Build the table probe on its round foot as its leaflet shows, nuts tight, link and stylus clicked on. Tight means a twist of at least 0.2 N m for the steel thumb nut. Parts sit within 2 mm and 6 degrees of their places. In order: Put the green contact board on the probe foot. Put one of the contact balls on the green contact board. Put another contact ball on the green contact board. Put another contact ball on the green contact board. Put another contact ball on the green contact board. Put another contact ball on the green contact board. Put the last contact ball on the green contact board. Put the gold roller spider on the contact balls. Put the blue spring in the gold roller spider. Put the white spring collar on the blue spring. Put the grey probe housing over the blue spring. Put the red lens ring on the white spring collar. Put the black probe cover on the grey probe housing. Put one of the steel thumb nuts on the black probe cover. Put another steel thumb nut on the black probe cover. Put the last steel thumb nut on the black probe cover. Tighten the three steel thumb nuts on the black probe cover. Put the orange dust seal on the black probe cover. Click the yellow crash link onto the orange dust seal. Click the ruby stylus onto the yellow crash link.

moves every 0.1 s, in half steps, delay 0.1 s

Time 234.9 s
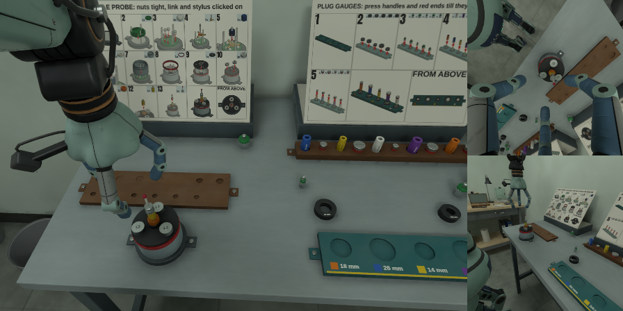C547 R459591318500600500489500599070t500457646i537522645m463521646e471493239

hold
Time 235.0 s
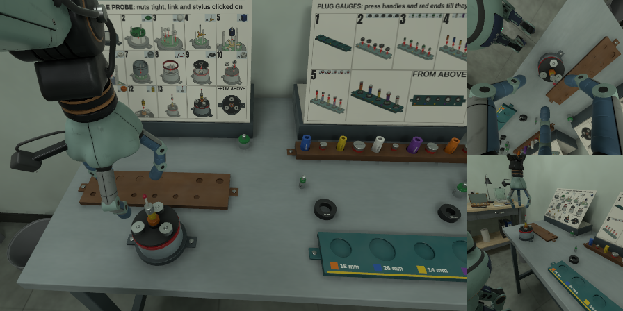C547 R459591318500600500489500599070t500457646i537522645m463521646e471493239

done
